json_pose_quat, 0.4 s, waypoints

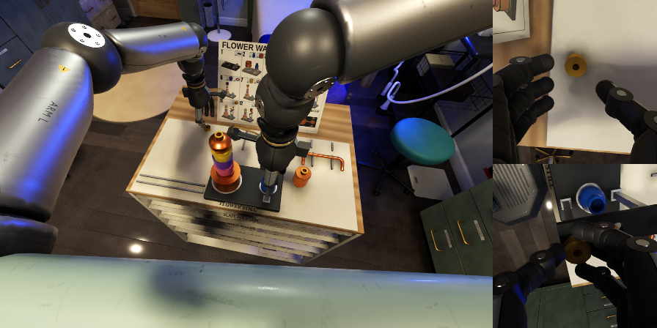R 372 -46 1098, 11 -4 -99, 97 -21 11, 21, tips 0 -17 145, 23 6 144, 0 21 148, -23 6 144. L 691 191 934, 0 0 -100, -100 8 0, 40, tips 0 30 145, 23 -28 147, 0 -28 146, -23 -28 147. Base. Head 3 58. Camera 125 4 1515, 53 2 -85, 5 -100 0
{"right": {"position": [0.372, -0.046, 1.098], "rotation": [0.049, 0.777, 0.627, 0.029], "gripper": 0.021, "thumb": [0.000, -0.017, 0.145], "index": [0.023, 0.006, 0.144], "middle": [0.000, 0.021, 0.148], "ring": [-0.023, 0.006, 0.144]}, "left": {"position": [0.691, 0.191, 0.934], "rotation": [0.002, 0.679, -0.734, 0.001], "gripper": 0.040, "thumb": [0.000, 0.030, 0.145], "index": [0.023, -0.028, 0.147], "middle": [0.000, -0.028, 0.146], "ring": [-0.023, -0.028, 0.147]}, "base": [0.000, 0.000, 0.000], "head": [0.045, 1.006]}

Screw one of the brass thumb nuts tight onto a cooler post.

{"right": {"position": [0.371, -0.046, 1.096], "gripper": 0.006, "thumb": [0.000, -0.008, 0.142], "index": [0.023, 0.007, 0.144], "middle": [0.000, 0.001, 0.141], "ring": [-0.023, 0.007, 0.144]}, "left": {"position": [0.692, 0.190, 0.933], "middle": [0.000, -0.028, 0.147]}}
